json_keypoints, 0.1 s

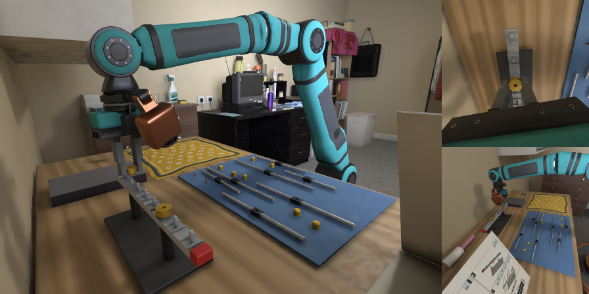R 868 -241 133, 0 0 -100, -100 9 0, 24. Base. Camera 1112 200 303, -75 -60 -27, -62 79 -3
{"arm": {"points": [867.9, -241.8, 252.9, 889.6, -243.2, 132.9, 845.7, -239.4, 133.0]}, "base": [0.0, 0.0, 0.000]}

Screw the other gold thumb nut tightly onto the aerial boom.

{"arm": {"points": [868.3, -241.1, 249.7, 879.1, -241.7, 129.8, 857.9, -239.9, 129.7]}}
